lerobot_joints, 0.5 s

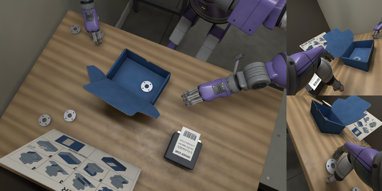R joints 7 54 27 117 83 -72 -39, 380 -354 815, 1 1 -100, 71 71 1, 72, tips 15 3 124, 24 90 125, 7 91 126, -10 40 66. L joints 47 105 -26 142 81 -21 26, 398 201 965, 12 -29 -95, -84 49 -25, 89, tips 15 5 124, 21 -99 125, 4 -99 125, -13 -99 122. Torso joints 369. Base. Camera 724 207 1792, -23 -19 -96, -61 79 -1
{"right_j1.pos": 6.9, "right_j2.pos": 53.7, "right_j3.pos": 26.6, "right_j4.pos": 116.7, "right_j5.pos": 82.5, "right_j6.pos": -72.5, "right_j7.pos": -38.9, "right_grip.pos": 76, "right_thumb_x.pos": 14.5, "right_thumb_y.pos": 3.0, "right_thumb_z.pos": 124.4, "right_index_x.pos": 24.0, "right_index_y.pos": 90.3, "right_index_z.pos": 125.3, "right_middle_x.pos": 6.5, "right_middle_y.pos": 90.6, "right_middle_z.pos": 125.6, "right_ring_x.pos": -9.9, "right_ring_y.pos": 39.9, "right_ring_z.pos": 66.2, "left_j1.pos": 47.2, "left_j2.pos": 105.4, "left_j3.pos": -26.4, "left_j4.pos": 141.7, "left_j5.pos": 81.5, "left_j6.pos": -20.6, "left_j7.pos": 25.8, "left_grip.pos": 93, "left_thumb_x.pos": 14.7, "left_thumb_y.pos": 5.2, "left_thumb_z.pos": 124.1, "left_index_x.pos": 21.0, "left_index_y.pos": -99.0, "left_index_z.pos": 125.4, "left_middle_x.pos": 3.7, "left_middle_y.pos": -99.1, "left_middle_z.pos": 125.3, "left_ring_x.pos": -12.9, "left_ring_y.pos": -99.4, "left_ring_z.pos": 121.6, "t1.pos": 368.9, "forward.pos": 0.0, "left.pos": 0.0, "turn_left.pos": 0.0}

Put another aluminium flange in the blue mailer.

{"right_j1.pos": 6.9, "right_j2.pos": 53.6, "right_j3.pos": 26.5, "right_j4.pos": 116.5, "right_j5.pos": 82.5, "right_j6.pos": -72.3, "right_j7.pos": -39.1, "right_grip.pos": 47, "right_thumb_x.pos": 14.6, "right_thumb_y.pos": 17.2, "right_thumb_z.pos": 124.4, "right_index_x.pos": 23.9, "right_index_y.pos": 74.4, "right_index_z.pos": 125.4, "right_middle_x.pos": 6.5, "right_middle_y.pos": 76.0, "right_middle_z.pos": 125.5, "right_ring_x.pos": -9.9, "right_ring_y.pos": 39.9, "right_ring_z.pos": 66.3, "left_j1.pos": 47.2, "left_j2.pos": 105.3, "left_j3.pos": -26.3, "left_j4.pos": 141.7, "left_j5.pos": 81.5, "left_j6.pos": -20.7, "left_j7.pos": 25.8, "left_grip.pos": 93, "left_thumb_x.pos": 14.7, "left_thumb_y.pos": 5.5, "left_thumb_z.pos": 124.1, "left_index_x.pos": 20.9, "left_index_y.pos": -98.3, "left_index_z.pos": 124.9, "left_middle_x.pos": 3.7, "left_middle_y.pos": -98.7, "left_middle_z.pos": 125.1, "left_ring_x.pos": -12.9, "left_ring_y.pos": -99.6, "left_ring_z.pos": 121.6, "t1.pos": 368.9, "forward.pos": 0.0, "left.pos": 0.0, "turn_left.pos": 0.0}
